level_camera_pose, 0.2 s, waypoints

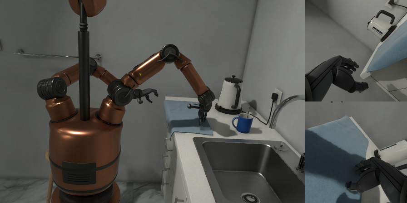R 329 654 1440, 0 100 0, 22 0 98, 34, tips 13 16 105, 18 63 106, 3 62 106, -10 63 102. L 58 645 1762, 57 72 40, -59 70 -40, 46, tips 12 -10 105, 18 -69 106, 3 -69 105, -10 -69 102. Camera 1590, 3 35 93, 100 -7 0
R582663610500600500522500598034t500500500i500500500m500500500r500500500 L514661690557572540441570460046t500500500i500500500m500500500r500500500

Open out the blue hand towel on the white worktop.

R582666613500600500523500597034i500501499 L514661691557572540441570460046
